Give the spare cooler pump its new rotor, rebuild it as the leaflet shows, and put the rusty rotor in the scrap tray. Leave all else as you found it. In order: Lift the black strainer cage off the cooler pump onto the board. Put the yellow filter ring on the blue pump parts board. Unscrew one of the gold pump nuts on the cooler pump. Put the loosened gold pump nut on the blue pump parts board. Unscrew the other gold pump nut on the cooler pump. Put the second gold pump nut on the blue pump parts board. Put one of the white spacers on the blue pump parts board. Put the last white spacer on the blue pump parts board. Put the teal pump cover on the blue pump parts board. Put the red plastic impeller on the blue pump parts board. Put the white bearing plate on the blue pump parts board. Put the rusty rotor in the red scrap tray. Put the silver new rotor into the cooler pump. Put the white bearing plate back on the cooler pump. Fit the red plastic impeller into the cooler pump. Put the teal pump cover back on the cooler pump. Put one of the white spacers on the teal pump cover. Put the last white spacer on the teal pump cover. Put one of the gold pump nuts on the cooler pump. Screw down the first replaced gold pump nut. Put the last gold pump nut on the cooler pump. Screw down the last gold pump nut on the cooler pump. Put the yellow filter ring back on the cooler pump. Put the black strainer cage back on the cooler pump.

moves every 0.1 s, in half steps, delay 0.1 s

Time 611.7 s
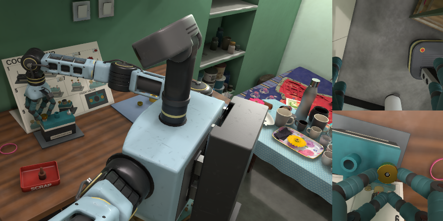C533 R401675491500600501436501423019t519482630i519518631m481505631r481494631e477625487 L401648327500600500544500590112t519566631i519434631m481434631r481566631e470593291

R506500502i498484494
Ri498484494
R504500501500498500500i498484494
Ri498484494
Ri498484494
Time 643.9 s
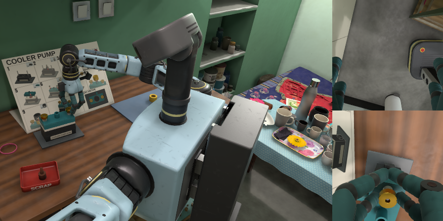C533 R427674506500600501573501432000t518496630i519507631m481518631r481482631e502630514 L401648327500600500544500590112t519566631i519434631m481434631r481566631e470593291

R509498493500558500500
R509498493500558500500
R507498492500558500500
R507498492499558502500
R505500491499560502500
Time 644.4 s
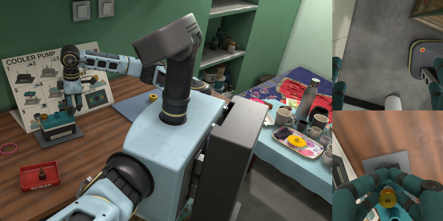C533 R428674504500600501536501407000t518496630i519507631m481518631r481482631e503631515 L401648327500600500544500590112t519566631i519434631m481434631r481566631e470593291

R505500491500560500500
R505498491500558500500
R503498491500558500500
R503498491500558500500
R501500490500560500500
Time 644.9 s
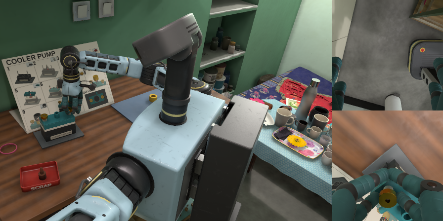C533 R429674502500600501491501400000t518496630i519507631m481518631r481482631e503632515 L401648327500600500544500590112t519566631i519434631m481434631r481566631e470593291

R501500492499560502500
R501498492499558502500
R499498491499558502500
R498498493498558499500
R498498493498560499500
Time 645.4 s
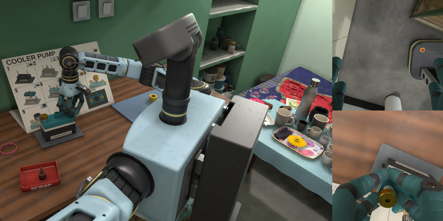C533 R428674499500600501448501415000t518496630i519507631m481518631r481483631e502633514 L401648327500600500544500590112t519566631i519434631m481434631r481566631e470593291

R496500492500560500500
R496500492500554500500
R498500495499544502500
R499498497499528502500
R503494499500514500500
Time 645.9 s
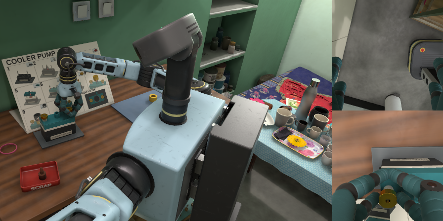C533 R427674498501600500418501442000t518496630i519507631m481518631r481483631e500634512 L401648327500600500544500590112t519566631i519434631m481434631r481566631e470593291

hold
R502494501500502500500
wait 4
R502498501
hold
hold
hold
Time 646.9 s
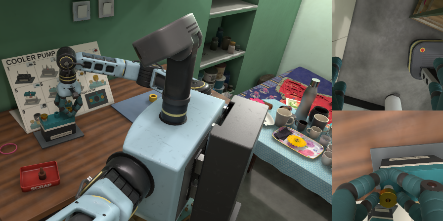C533 R426674498501600500416501446000t518496630i519507631m481518631r481483631e500634512 L401648327500600500544500590112t519566631i519434631m481434631r481566631e470593291

R502498501
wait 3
Ri500486493r500515494
Rt500501498i500495496m500491496r500509496
Rt500487500i500509499m500501499r500498499
Rt500479501i500518501m500507500r500492500
Rt500481501i500518501m500508500r500491500
Rm500508501
Rm500504500r500497500
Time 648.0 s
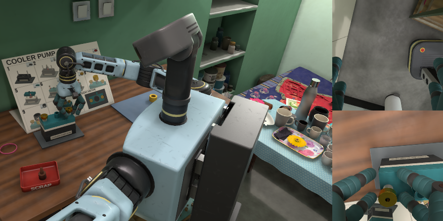C533 R426674498501600500416501446029t518476631i519522631m481524631r481476631e500633512 L401648327500600500544500590112t519566631i519434631m481434631r481566631e470593291

Ri500503500
R504500501500496500500
R506498502500478500500m500499500
R509496503500456500500
R512496508500428500500
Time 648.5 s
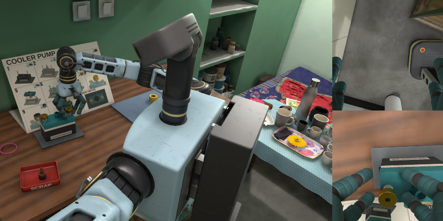C533 R427674498501600500420501440036t518474631i519526631m481526631r481474631e500633512 L401648327500600500544500590112t519566631i519434631m481434631r481566631e470593291

R514498514500406500500
R513498517500392500500
R509500518500388500500
R506500519500388500500
R502500518500388500500
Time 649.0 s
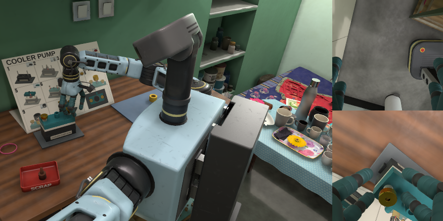C533 R429673501500600501483501401036t518474631i519526631m481526631r481474631e502632514 L401648327500600500544500590112t519566631i519434631m481434631r481566631e470593291

R498500516500388500500
R496500518500388500500
R492500516500388500500
R491500514500388500500
R488500511500388500500
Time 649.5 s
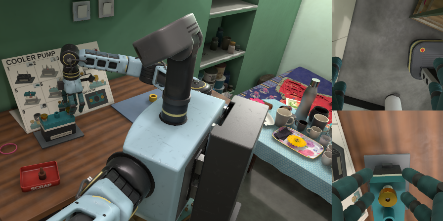C533 R427674505500600500564500423036t518474631i519526631m481526631r481474631e502631514 L401648327500600500544500590112t519566631i519434631m481434631r481566631e470593291

R486500510502388501500
R485500507501388503500
R486500504499388502500
R487498502500388500500
R486498497500386500500
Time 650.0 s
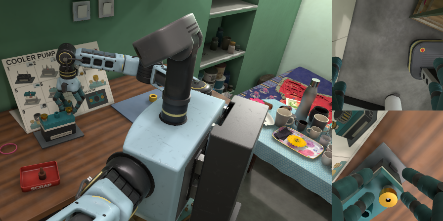C533 R423674507500600500600500500036t518474631i519526631m481526631r481474631e500629513 L401648327500600500544500590112t519566631i519434631m481434631r481566631e470593291

R486500493502386501500
R488500492499392502500
R490500492499410502500
R494500494499432502500
R499500496500460500500
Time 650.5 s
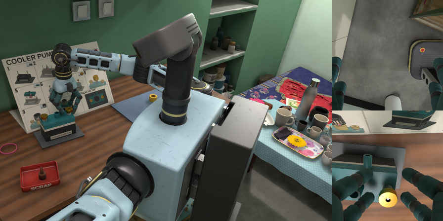C533 R420674505500600500570500572036t518474631i519526631m481526631r481474631e496628510 L401648327500600500544500590112t519566631i519434631m481434631r481566631e470593291

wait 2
R502498501
hold
Rt500505500i500496500m500496500r500504500
hold
Ri500496500m500496500r500504500
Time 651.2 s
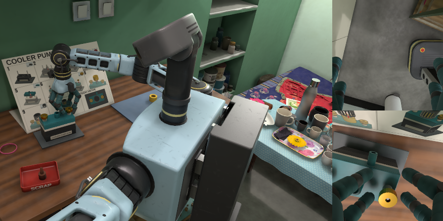C533 R419674505500600500561500580035t518475631i519525631m481525631r481474631e496627510 L401648327500600500544500590112t519566631i519434631m481434631r481566631e470593291

Rt500504500i500496500m500496500r500504500
Rt500504500i500496500m500496500r500504500
Rt500504500i500496500m500496500r500504500
Rt500504500i500496500m500501500r500504500
Rt500504500i500496500r500499500
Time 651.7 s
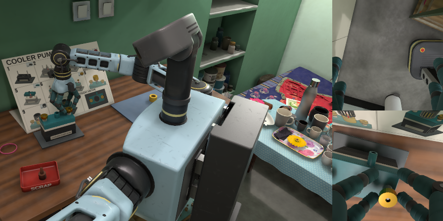C533 R419674505500600500561500580021t518482631i519519631m481520631r481480631e496627510 L401648327500600500544500590112t519566631i519434631m481434631r481566631e470593291

Rt500504500i500496500m500501500r500499500
Rt500504500i500496500
Rt500504500i500496500
Rt500504500i500496500
Rt500504500i500496500
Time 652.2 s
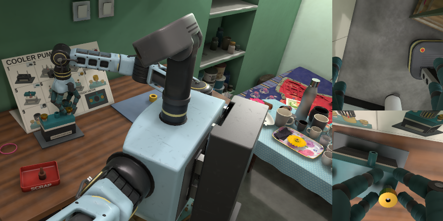C533 R419674505500600500561500580010t518488631i519514631m481521631r481479631e496627510 L401648327500600500544500590112t519566631i519434631m481434631r481566631e470593291

Rt500504500i500496500
Rt500504500i500496500
Ri500501500
Rt500503499i500496499m500494499r500506499
Rt500502500i500496500m500495500r500505500
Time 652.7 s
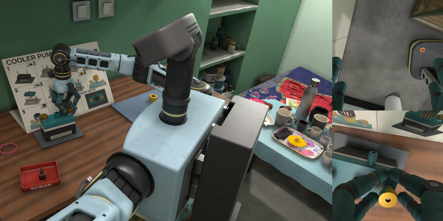C533 R419674505500600500561500580000t518494631i519510631m481521631r481479631e496627510 L401648327500600500544500590112t519566631i519434631m481434631r481566631e470593291

Rm500499500
Ri500496500m500501500r500499500
Rt500503498i500497498m500495498r500505498
Rt500507496i500491495m500488496r500511496
Rt500510495i500485492m500482494r500517494
Rt500510495i500485492r500517494
hold
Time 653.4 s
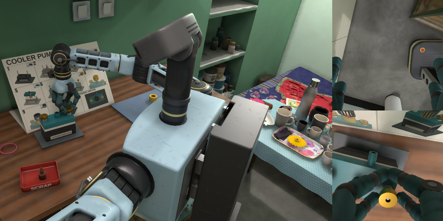C533 R419674505500600500561500580000t518496630i519507630m481519631r481482631e496627510 L401648327500600500544500590112t519566631i519434631m481434631r481566631e470593291

Rm500484494
hold
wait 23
R504500501500502500500
R504500501500510500500
R505500504500522500500
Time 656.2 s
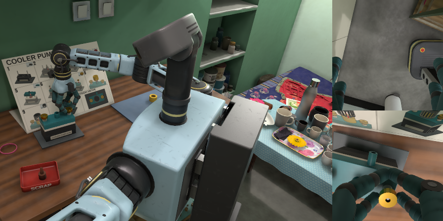C533 R419674505500600500561500579000t518496630i519507630m481519631r481482631e496627510 L401648327500600500544500590112t519566631i519434631m481434631r481566631e470593291

R506500506499538502500
R508500507499550502500
R510500508500558500500
R511500506500560500500
R511500506500560500500
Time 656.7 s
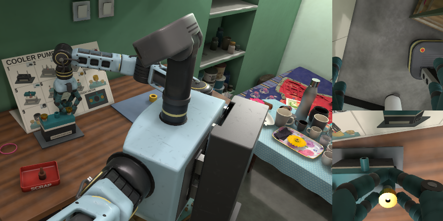C533 R421674506500600500584501555000t518496630i519507630m481518631r481482631e497628511 L401648327500600500544500590112t519566631i519434631m481434631r481566631e470593291

R511498504500558500500
R511498504500558500500
R511498504500558500500
R512498502500558500500
R512498502500558500500
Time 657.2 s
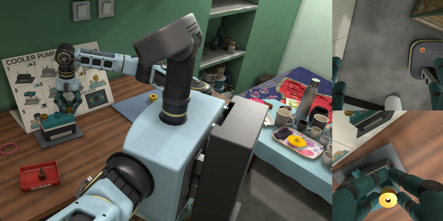C533 R423674507499600500599501512000t518496630i519507630m481518631r481482631e499629512 L401648327500600500544500590112t519566631i519434631m481434631r481566631e470593291

R513500500500560500500
R513500500500560500500
R513500498500560500500
R513500498500558500500
R511500498500558500500
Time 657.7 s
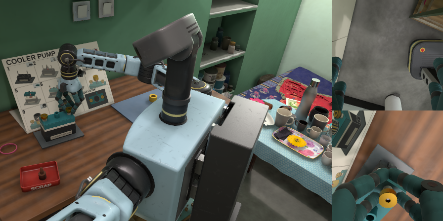C533 R425674507499600501594501466000t518496630i519507630m481518631r481482631e501629513 L401648327500600500544500590112t519566631i519434631m481434631r481566631e470593291

R512500496500558500500
R512500496500558500500
R510500495500558500500
R511500493498560499500
R511500493498560499500
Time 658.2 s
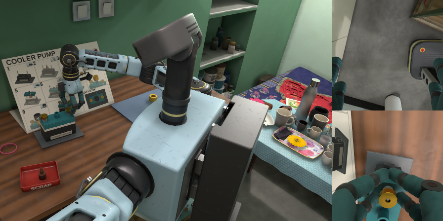C533 R427674506499600501570501429000t518496630i519507630m481518631r481482631e502630514 L401648327500600500544500590112t519566631i519434631m481434631r481566631e470593291

R509500493500558500500
R509500493500558500500
R507498492500558500500
R507500492500558500500
R505500491500558500500
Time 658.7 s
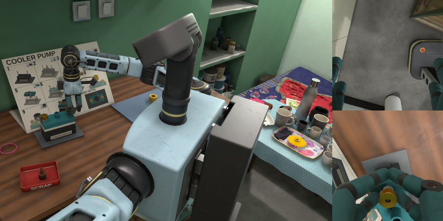C533 R428674504500600501531501405000t518496630i519507630m481518631r481482631e503631515 L401648327500600500544500590112t519566631i519434631m481434631r481566631e470593291

R505500491500560500500
R503500491498560499500
R503500491498558499500
R503500491500558500500
R501500490500558500500
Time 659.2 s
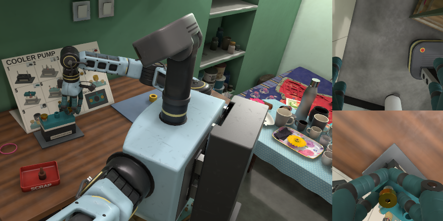C533 R429674501500600501485501401000t518496630i519507630m481518631r481482631e503632514 L401648327500600500544500590112t519566631i519434631m481434631r481566631e470593291

R501500490500560500500
R499500491499560502500
R499498491499558502500
R499498491500558500500
R498498493500558500500
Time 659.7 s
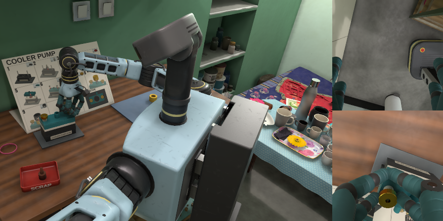C533 R428674499500600501443501418000t518496630i519507630m481518630r481482631e502633514 L401648327500600500544500590112t519566631i519434631m481434631r481566631e470593291

R496498492500556500500
R498500495500548500500
R499500496499536502500
R501500498499520502500
hold
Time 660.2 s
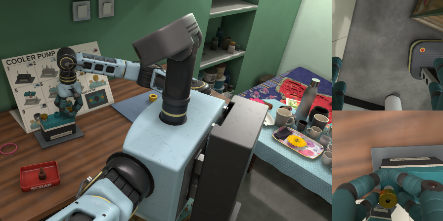C533 R427674498501600501417501444000t518496630i519507630m481518631r481482631e500634512 L401648327500600500544500590112t519566631i519434631m481434631r481566631e470593291

R503500499500502500500
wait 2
Rt500508496i500486493
Rt500500498i500495496m500491496r500509496
Rt500487501i500509500m500501500r500499499
Rt500479501i500519501m500507501r500492500
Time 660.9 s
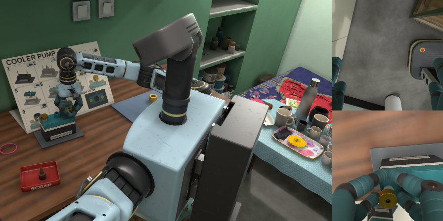C533 R426674498501600501416501446000t518494630i519507630m481518630r481482631e500634512 L401648327500600500544500590112t519566631i519434631m481434631r481566631e470593291

R502498501m500508501r500492501
Rm500508500r500492500
Ri500506500m500504500r500496500
Rm500501500r500499500
R504500501500496500500
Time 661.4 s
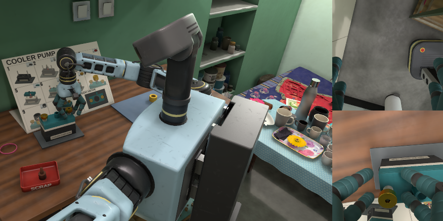C533 R426674498501600501416501446035t518474631i519525631m481527631r481473631e500634512 L401648327500600500544500590112t519566631i519434631m481434631r481566631e470593291

R506500502500480500500
R509500505500456500500
R511498510500428500500
R512498513500406500500
R511498517500394500500
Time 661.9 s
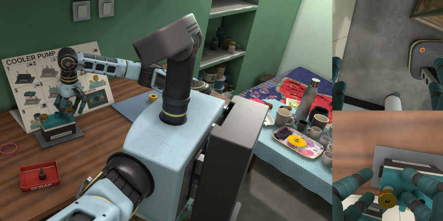C533 R427674498501600501431501427036t518474631i519526631m481526631r481474631e501634513 L401648327500600500544500590112t519566631i519434631m481434631r481566631e470593291

R509498518500388500500
R506498519500388500500
R504500518500388500500
R500500517500388500500
R496500518500388500500
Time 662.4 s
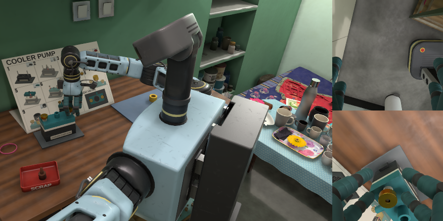C533 R429674503500600501517501402036t518474631i519526631m481526631r481474631e503632515 L401648327500600500544500590112t519566631i519434631m481434631r481566631e470593291

R492498516500388500500
R491498514500388500500
R488498511502386501500
R487498508502386501500
R485498507502388501500
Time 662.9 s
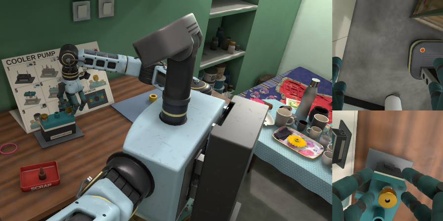C533 R426674506500600500587500450036t518474631i519526631m481526631r481474631e502630514 L401648327500600500544500590112t519566631i519434631m481434631r481566631e470593291

R485500505500388500500
R485500501500388500500
R486500497500388500500
R485498495499388502500
R487498493499392502500
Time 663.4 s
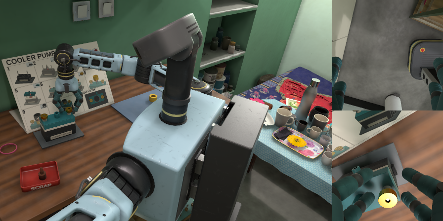C533 R422674507500600500594500534036t518474631i519526631m481526631r481474631e498629512 L401648327500600500544500590112t519566631i519434631m481434631r481566631e470593291

R490498492499408502500
R494498492502430501500
R499500496500460500500
R501500498
hold
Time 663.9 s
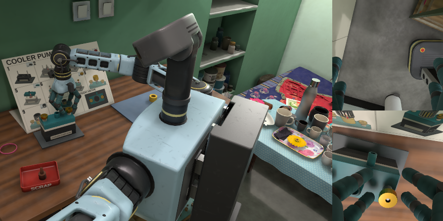C533 R419674505500600500561500579036t518474631i519526631m481526631r481474631e496628510 L401648327500600500544500590112t519566631i519434631m481434631r481566631e470593291

hold
Rt500501500i500499500m500499500r500501500
Rt500505500i500495500m500495500r500505500
hold
Rt500505500i500495500m500495500r500505500
Rt500505500i500495500m500495500r500505500
Rt500505500i500495500m500495500r500505500
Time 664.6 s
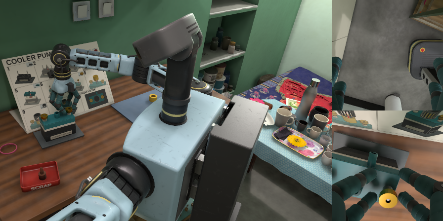C533 R419674505500600500560500580027t518479631i519522631m481522631r481478631e496628510 L401648327500600500544500590112t519566631i519434631m481434631r481566631e470593291

Rt500505500i500495500m500495500r500505500
Rt500505500i500495500m500500499r500502500
Rt500505500i500495500m500501500r500499500
Rt500505500i500495500
Rt500505500i500495500
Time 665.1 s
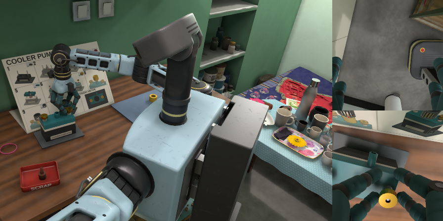C533 R419674505500600500560500580012t518487631i519515631m481520631r481481631e496628510 L401648327500600500544500590112t519566631i519434631m481434631r481566631e470593291

Rt500505500i500495500m500499500
Rt500505500i500495500r500501500
Rt500505500i500495500
Ri500495500
Rt500502499i500497499m500496499r500504499
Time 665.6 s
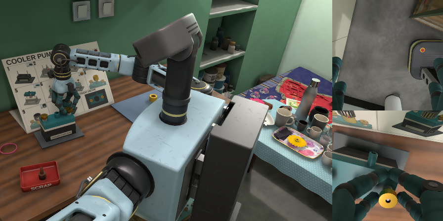C533 R419674505500600500560500580000t518494631i519508631m481520631r481481631e496628510 L401648327500600500544500590112t519566631i519434631m481434631r481566631e470593291

Rt500505497i500492496m500490497r500510497
R504498501500506500500t500508495i500487492m500484494r500515494
R506498502502516501500t500509495i500485492m500483494r500517494
R507498505502530501500r500516494
R509498505499544502500m500484494
R510498508499554502500
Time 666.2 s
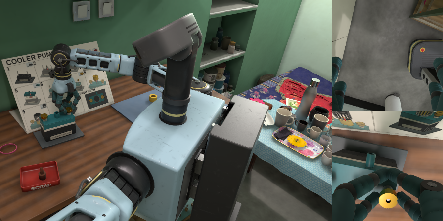C533 R419674505500600500565500576000t518495630i519506630m481518631r481483631e496628510 L401648327500600500544500590112t519566631i519434631m481434631r481566631e470593291

R511498506500558500500
R511498506500560500500
R511498504500560500500
R513498505500558500500
R514498503500558500500
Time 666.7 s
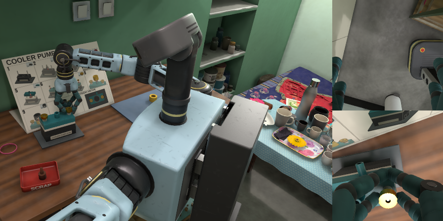C533 R421674507499600500592501538000t518495630i519506630m481518631r481483631e498628512 L401648327500600500544500590112t519566631i519434631m481434631r481566631e470593291

R512498502500558500500
R513498500500560500500
R513498500500560500500
R513500500498558499500
R513500498498558499500
